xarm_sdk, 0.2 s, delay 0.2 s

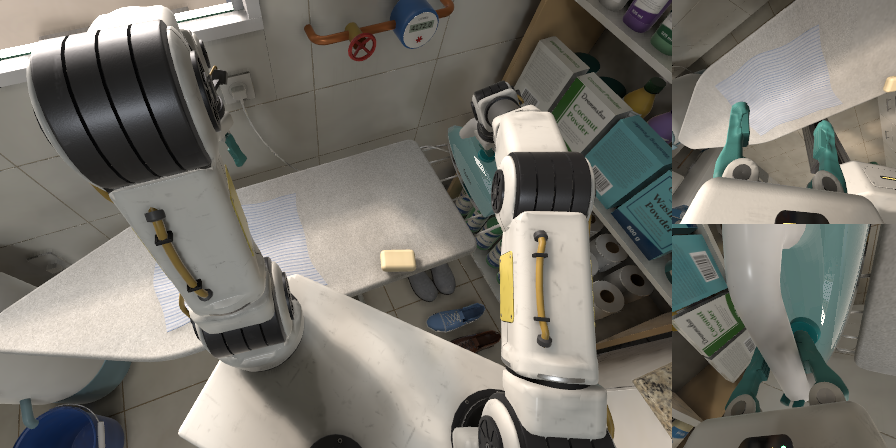R 657 -76 1038, 39 -29 -88, -64 60 -48, 22. L 305 405 1161, 0 0 -100, 0 -100 0, 72. Camera 4 29 1682, 43 20 -88, 42 -91 0
right.set_servo_cartesian([656.9, -76.4, 1037.6, -151.2, 2.7, -131.6])
right.set_gripper_position(258)
left.set_servo_cartesian([304.6, 404.7, 1160.6, 179.9, 0.1, 0.0])
left.set_gripper_position(850)

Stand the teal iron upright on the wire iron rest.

right.set_servo_cartesian([658.4, -88.7, 996.1, -151.0, 3.0, -133.8])
right.set_gripper_position(0)
left.set_servo_cartesian([304.0, 405.0, 1160.6, 180.0, 0.1, 0.0])
